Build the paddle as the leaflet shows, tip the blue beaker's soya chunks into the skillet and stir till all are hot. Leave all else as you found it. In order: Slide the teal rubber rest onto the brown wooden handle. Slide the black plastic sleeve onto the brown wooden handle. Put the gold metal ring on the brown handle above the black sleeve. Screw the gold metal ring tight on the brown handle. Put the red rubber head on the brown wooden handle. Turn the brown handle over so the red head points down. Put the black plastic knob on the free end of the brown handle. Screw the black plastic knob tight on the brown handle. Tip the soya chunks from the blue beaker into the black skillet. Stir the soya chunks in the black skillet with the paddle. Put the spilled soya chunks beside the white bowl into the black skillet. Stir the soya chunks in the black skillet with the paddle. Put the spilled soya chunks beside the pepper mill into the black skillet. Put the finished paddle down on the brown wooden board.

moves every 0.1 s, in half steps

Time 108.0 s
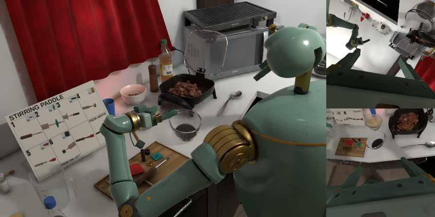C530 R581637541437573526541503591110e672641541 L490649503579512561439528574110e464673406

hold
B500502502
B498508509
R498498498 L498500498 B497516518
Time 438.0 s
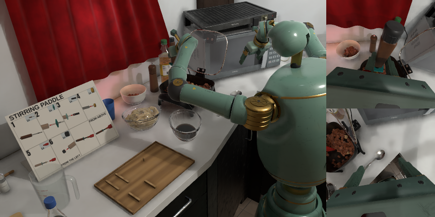C530 R597664636479587546591500541098e669635648 L500652645466553577592500540026e503646535

L500498502502498500500
L500498500
hold
hold
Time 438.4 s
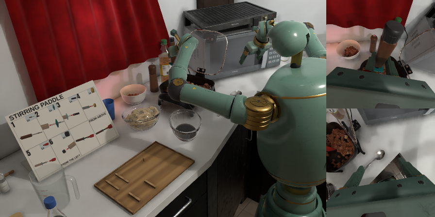C530 R597664636479587546591500541098e669635648 L499652645466553577591500541026e503646535

hold
hold
hold
hold
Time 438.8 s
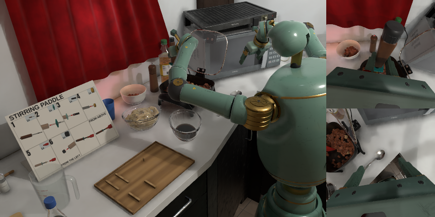C530 R597664636479587546591500541098e669635648 L499652645466553577591500541026e503646535

hold
hold
hold
hold
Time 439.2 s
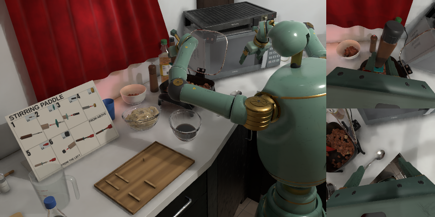C530 R597664636479587546591500541098e669635648 L499652645466553577591500541026e503646535

hold
hold
hold
hold
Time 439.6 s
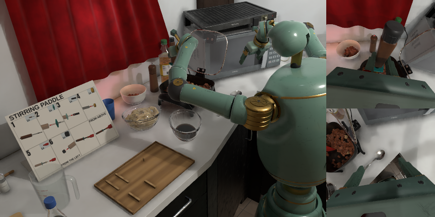C530 R597664636479587546591500541098e669635648 L499652645466553577591500541026e503646535

hold
hold
hold
hold
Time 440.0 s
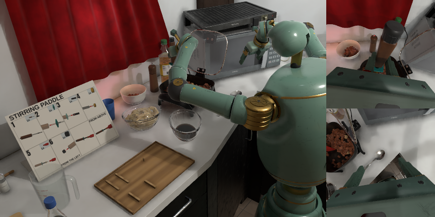C530 R597664636479587546591500541098e669635648 L499652645466553577591500541026e503646535

hold
hold
hold
hold
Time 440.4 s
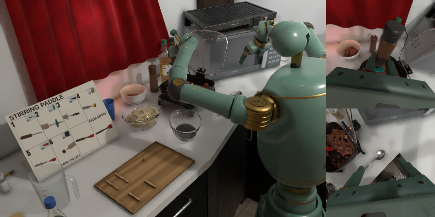C530 R597664636479587546591500541098e669635648 L499652645466553577591500541026e503646535

hold
hold
L516498508
L532498515
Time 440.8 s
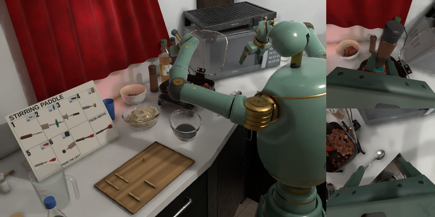C530 R597664636479587546591500541098e669635648 L501653646465553577591500541026e504645536

L540498521
L540498521
L540498521
L538498519
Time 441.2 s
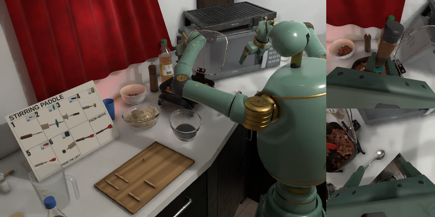C530 R597664636479587546591500541098e669635648 L509653650465553577591500541026e507645542

L538498519502498500500
L540498521
L540498521
L538498519
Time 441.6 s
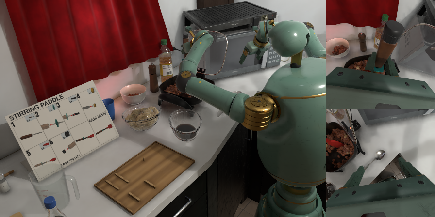C530 R597664636479587546591500541098e669635648 L518652655464553577591500542026e512644547

L538498517502502498500
L540498517500506498500
L536498509500518500500
L532498501502530500500
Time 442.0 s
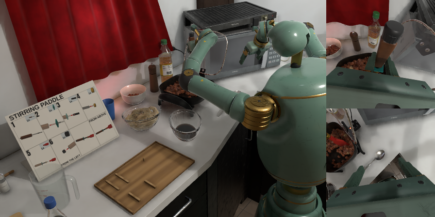C530 R597664636479587545591500541098e669635648 L526652658472553580594500533026e515644551

L526498496502536500500e478508476
L522498494500538498500e480508478
L522500494500538498500
L520500494500538498500
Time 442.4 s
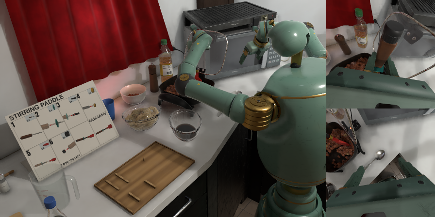C530 R597664636479587545591500541098e669635648 L531652657495552585600501506026e511646546

L518498492500538500500
L516498490500536498500
L514498490500536500500
L512498490500538500500
